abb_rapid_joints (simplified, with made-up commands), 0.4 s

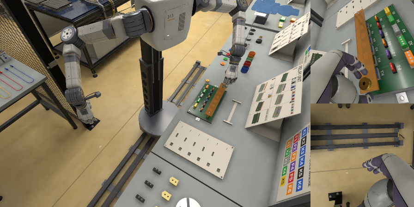R joints 107 134 -129 102 71 -75 -4, 62 -582 101, -66 24 -71, 67 -24 -71, 96, tips 15 -12 123, 21 106 124, 4 106 125, -13 107 122, -28 104 102. L joints 37 73 -76 115 70 -28 -15, 397 254 85, 0 0 -100, -57 82 0, 37, tips 15 -21 124, 24 -72 126, 6 -73 125, -10 -40 66, -21 -39 59. Torso joints 819. Base. Camera 786 -628 910, -51 37 -78, 60 80 -2
T_ROB_R: MoveAbsJ [107.1,134.4,-128.7,102.0,71.1,-75.4,-4.5], v10, fine, tool0;
T_ROB_R: g_MoveTo 96.0;
T_ROB_R: Set_thumb [15.0,-12.0,123.1];
T_ROB_R: Set_index [21.1,105.7,124.2];
T_ROB_R: Set_middle [4.0,106.2,125.3];
T_ROB_R: Set_ring [-12.5,106.7,121.6];
T_ROB_R: Set_little [-28.1,104.4,102.2];
T_ROB_L: MoveAbsJ [37.2,73.0,-75.8,115.0,69.6,-28.0,-15.4], v10, fine, tool0;
T_ROB_L: g_MoveTo 36.6;
T_ROB_L: Set_thumb [15.3,-20.9,124.1];
T_ROB_L: Set_index [23.7,-72.3,125.7];
T_ROB_L: Set_middle [5.9,-72.7,125.2];
T_ROB_L: Set_ring [-9.9,-40.4,65.8];
T_ROB_L: Set_little [-21.2,-38.8,59.5];
Set_torso [819.5];
Set_base [0.0,0.0,0.0];

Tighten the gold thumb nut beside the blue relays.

T_ROB_R: MoveAbsJ [107.1,134.3,-128.7,102.0,71.2,-75.5,-4.4], v10, fine, tool0;
T_ROB_R: Set_thumb [14.9,-11.9,123.1];
T_ROB_L: MoveAbsJ [12.8,69.3,-53.3,123.8,23.1,-41.9,44.3], v300, fine, tool0;
T_ROB_L: g_MoveTo 36.5;
T_ROB_L: Set_thumb [15.0,-20.6,124.2];
T_ROB_L: Set_index [23.7,-72.1,125.6];
T_ROB_L: Set_middle [5.9,-73.3,124.5];
T_ROB_L: Set_ring [-9.9,-40.4,65.6];
T_ROB_L: Set_little [-20.9,-38.8,59.5];
